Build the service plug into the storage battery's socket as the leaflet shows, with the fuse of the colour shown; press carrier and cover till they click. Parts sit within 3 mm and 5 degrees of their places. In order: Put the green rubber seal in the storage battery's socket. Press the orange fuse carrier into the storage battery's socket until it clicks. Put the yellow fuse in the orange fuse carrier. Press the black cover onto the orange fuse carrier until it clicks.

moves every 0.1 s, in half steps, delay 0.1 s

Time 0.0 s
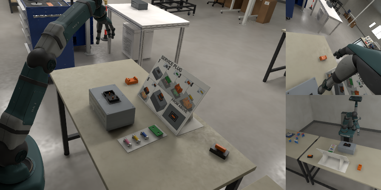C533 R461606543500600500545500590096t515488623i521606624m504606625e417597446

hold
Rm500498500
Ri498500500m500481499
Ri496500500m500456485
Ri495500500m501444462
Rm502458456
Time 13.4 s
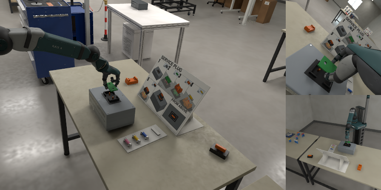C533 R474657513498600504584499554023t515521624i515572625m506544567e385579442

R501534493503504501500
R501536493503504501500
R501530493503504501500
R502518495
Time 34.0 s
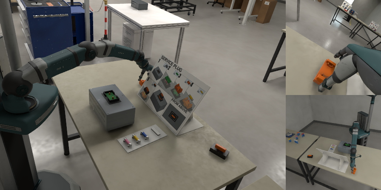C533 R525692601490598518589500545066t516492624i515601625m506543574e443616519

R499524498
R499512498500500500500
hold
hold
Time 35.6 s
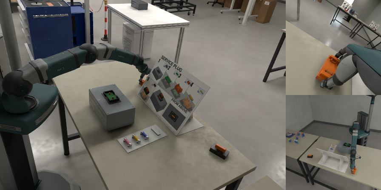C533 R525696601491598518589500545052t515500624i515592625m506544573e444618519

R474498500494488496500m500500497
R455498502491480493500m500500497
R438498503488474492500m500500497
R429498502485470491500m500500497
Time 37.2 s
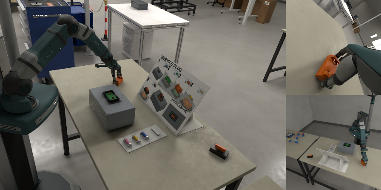C533 R475696600523597494530499596052t514501625i514592626m506545562e421585520

R422504496497468482500
R424504495497468482500
R426504495498470481500
R426504495499470483500
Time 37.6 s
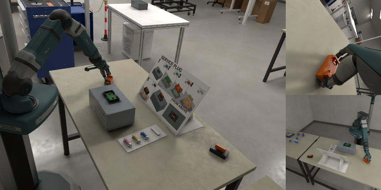C533 R457696599539592499503500600052t514501625i514592626m506545562e412579520

R429502496501470482500
R436500497501472482500
R447500499503478486500
R465500500502486490500
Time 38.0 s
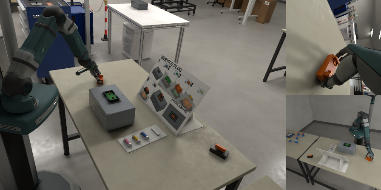C533 R444696598550586509482500598052t514501625i514592626m506545562e406576520

hold
R496500500
hold
hold
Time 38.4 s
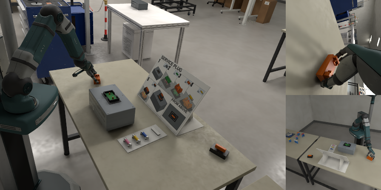C533 R440696598552585512477500597052t514501625i514592626m506545562e405576520

R500498500t501504500i501496500
R502498499t500501500i500500501
R502496499t500498500i500502500
R500492500t499496500i499504500
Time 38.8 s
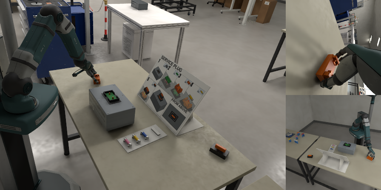C533 R440696598552585512477500597053t515500624i515593626m506545562e405576520

R500484500t500491500i500508499m500499503
R499476498t500493500i500508499m500499507
R501464497t501496500m500499509
R501456497
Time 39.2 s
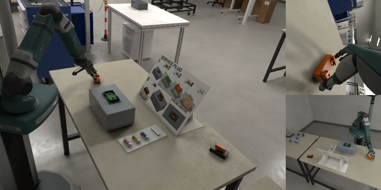C533 R440692598552585512477500597065t514492624i514601625m506543567e404572517

R502460499m500500505
R500470500
R500484500m500500502
Ri501500500
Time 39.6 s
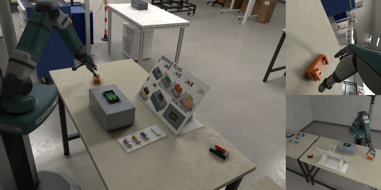C533 R440685598552585512478500597066t515492624i514602625m506543573e402569513

hold
hold
B498500498
B492500491
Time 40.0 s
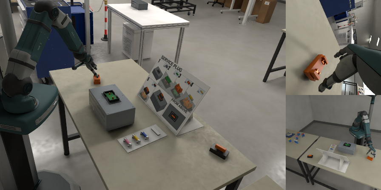C533 R440684598552585512478500597065t515492624i515602625m506543574e402569513

B483500479
R499500498 B474501467
B466502456
B458502447
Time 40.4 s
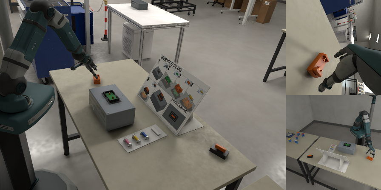C533 R441684594553585509484500599065t515492624i515602625m506543574e398569513

R500500500 B451503440
R500498500 B445504433
B440504428
B436505424
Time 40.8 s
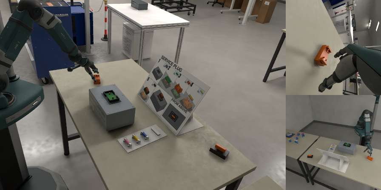C533 R442684582553585498505500600065t515492624i515602625m506543574e382569511

B433505420
B432506419
B432506419
B433506422
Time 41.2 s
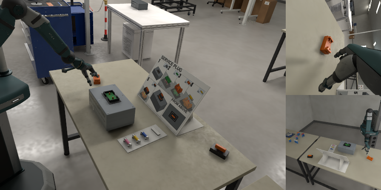C533 R441684568551584485529500596065t515492624i515602625m506543574e365569514

B435505426
B438505429
B443504433
B449504441
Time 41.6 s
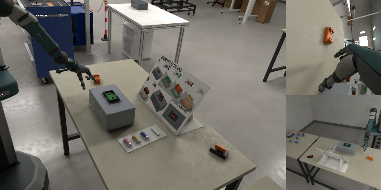C533 R435684556547584474549500587065t515492624i515602625m506543574e350569520

B455503448
B462503457
R500500500 B470502467
B479501478
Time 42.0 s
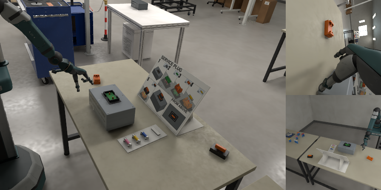C533 R432684550543584468560500580065t515492624i515602625m506543574e343569524

R500500500 B488501488
R500500500
R500500500
hold
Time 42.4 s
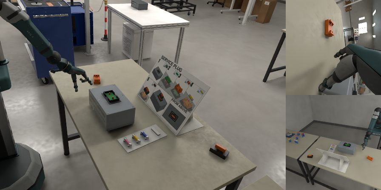C533 R430684550542585467562500578065t515492624i515602625m506543574e340569527

hold
hold
hold
hold
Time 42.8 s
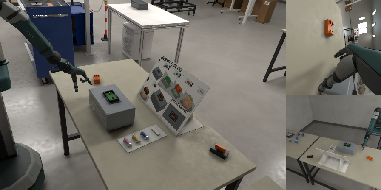C533 R430684550542585467562500578065t515492624i515602625m506543574e340569527

hold
hold
R505498517509506505500t500509500i500488501 B500500500
R509498535517512508500t500511500i500486501
R513500551523516512500t500510499
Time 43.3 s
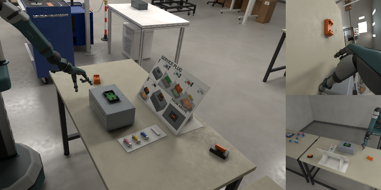C533 R431684552539587469565498576057t515497625i515595626m506543574e340570528

R516498558526520515500t500502500i500497500
R518496562527522517500t500501500
R514496564526522515500t500506500i500494500m500500499
R514498564526524515500t500503500i500499500m500500501
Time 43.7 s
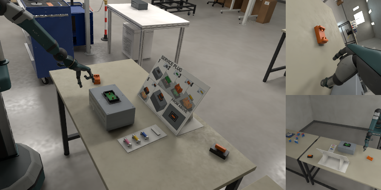C533 R434684564525595481576493565048t515503625i515589626m506543574e343573532

R514498564526524515500t500509500i500491500m500500499
R516498563526524515500t500499500i500503500m500500501
R518500562524524516500
R518502562524524516500
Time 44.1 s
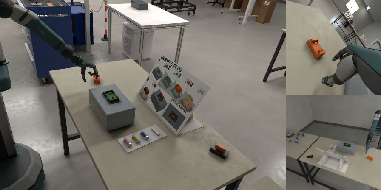C533 R437684578512599497587491548041t515508625i515585626m506543574e346578537

R518500562524526516500
R515500561522526517500
R514500557520524516500
R512500547516518513500
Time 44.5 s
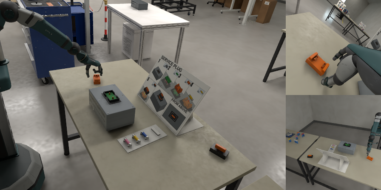C533 R440684590501599510595496532045t515506624i515588626m506543574e348582541

R508500534512514508500
R503500516506508504500
hold
hold
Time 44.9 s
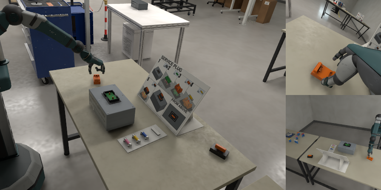C533 R442684598495598519598500521045t515506624i515588626m506543574e350586544

hold
R499520503t500504500i500497500
R499538503502500499500
R499546503t500504500i500497500
R498542501t500504500i500497500
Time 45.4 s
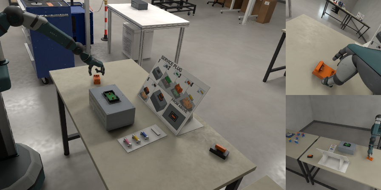C533 R442690598496598520598500521041t515509624i515586626m506543574e352590545

R497534499i500497500
R500524500t500503500i500497500
R500512500t500503500i500496500
Rt500503500i500496500
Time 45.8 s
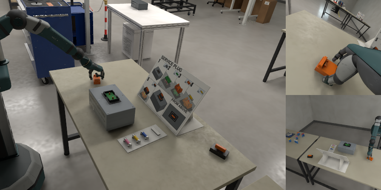C533 R441696598496598520598500521036t515512624i516583626m506543574e353593546

R499500498t500503500i500496500
Rt500504500i500495500
Ri499495500
R500496500t500504500i499494500
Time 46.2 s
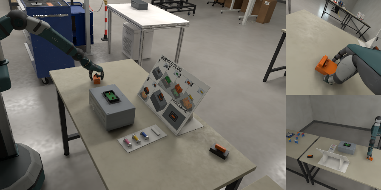C533 R441697598496598520598500521029t515516624i516577626m506543574e354593546

R500478500t500504500i500494500
R497458497t500501500i500493500
R485440489t500503499i500495499
R469428478500500500500t501507499i501492498m500500498
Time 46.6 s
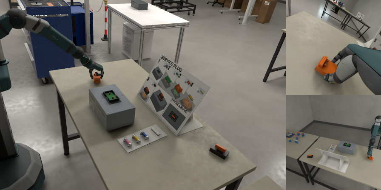C533 R441691598496598520598500521026t515517625i515573626m506543574e351587544

R453420466500502500500t501513498i501490497m500500497
R438420457m500500497
R430422454t501513498i501490498m500500497
R429424452499502503500t501512498m500500497
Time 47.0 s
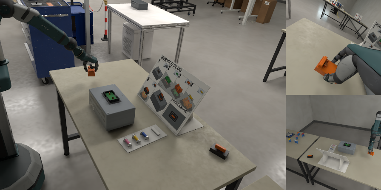C533 R432676592497598520598499520025t515518624i515572625m506543572e342575539

R431426451499504503500m500500497
R434428452
R443438459m500500497
R454452470499502503500
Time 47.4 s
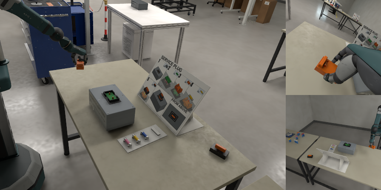C533 R417661582497598521598499518025t515518624i515572625m506543568e325560530

R475474482
Rm500500497
R500500500
hold
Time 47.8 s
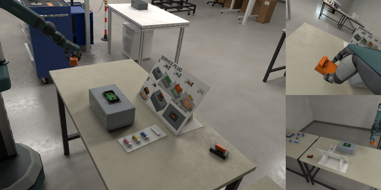C533 R411654577497598520598500517025t515518624i515572625m506543565e318556526

Ri502489498m500501499
hold
B502500501
B507500503
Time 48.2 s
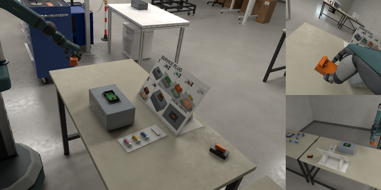C533 R411654577496598520598500518025t515518624i515572625m506544563e318556526

B514500505
B523500507
B531500509
B538500512
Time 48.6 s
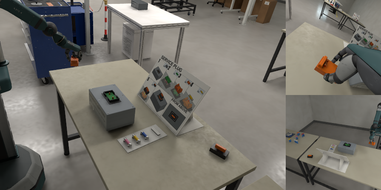C533 R414654574496598520598500520025t515518624i516572625m506544563e323556519

B544500515
B550501517
B556501520
B561501521
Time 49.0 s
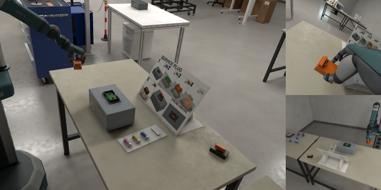C533 R421654563495598520597500524025t515518624i516572625m506544563e334556503

R500500500 B565501522
B568501524
B570502526
B572502527
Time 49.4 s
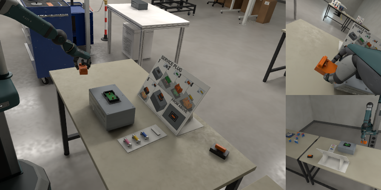C533 R433654549494598519595500531025t515518624i516572625m506544563e350556483

B573502525
B573502525
B571502525
B569502524
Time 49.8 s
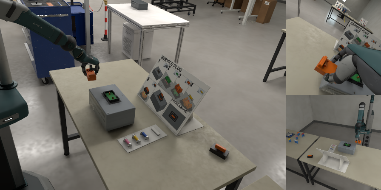C533 R447654534492598519592500538025t515518624i516572625m506544563e370556462

B566501523
B563501521
B559501521
B553501520
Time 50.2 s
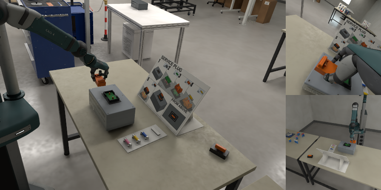C533 R461654522491598518590500544025t515518624i516572625m506544563e388556445

B548501517
R499498498 B541501514
B534501512
B527500509
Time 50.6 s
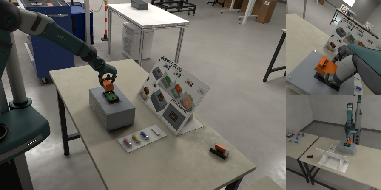C533 R471654514490598518587500549025t515518624i516572625m506544563e401556434

B519500506
B511500504
hold
hold
